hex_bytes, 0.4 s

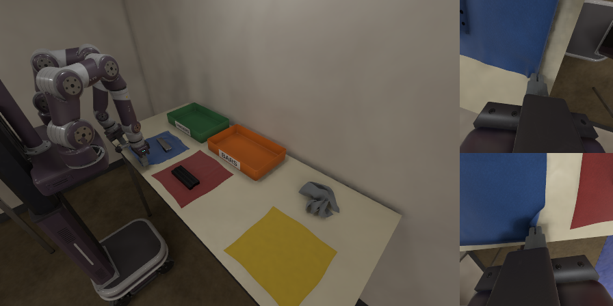R -460 730 851, 0 100 1, 72 0 -69, 2. L -627 730 1017, 17 98 14, -71 22 -67, 2. Base. Camera 760, -2 62 78, 100 3 0

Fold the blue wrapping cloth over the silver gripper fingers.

7817F784D800800800FFF80B8A58408558107FEFFF800800800
